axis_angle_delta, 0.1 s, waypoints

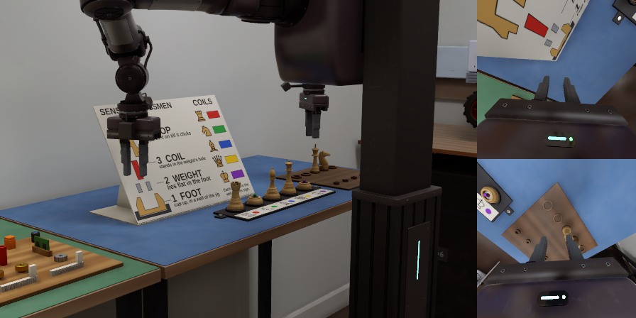R 464 -393 131, 0 0 -100, 90 -43 0, 38. L 360 327 127, 0 0 -100, -87 -50 0, 28. Base. Camera -912 1190 429, 72 -67 -18, -68 -73 0

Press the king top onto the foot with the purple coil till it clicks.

right position: 1.3 -2.4 -0.3; rotation: -0.04 -0.04 -1.00 8.0
left position: 0.0 0.0 0.0
base: 0.0 0.0 0.0
